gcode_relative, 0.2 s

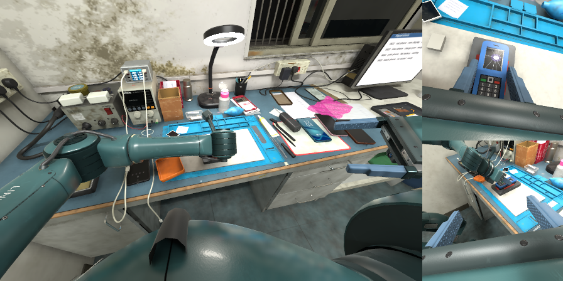R 273 -354 212, 47 81 -34, 88 -46 12, 110. L 497 -96 50, 72 -1 -69, -1 -100 1, 49. Camera 110 -16 450, 69 -14 -71, -20 -98 0

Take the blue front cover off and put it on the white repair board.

T2 G91 G1 X0.1 Y0.2 Z7.5 A0.0 B0.0 C0.0 S39.1
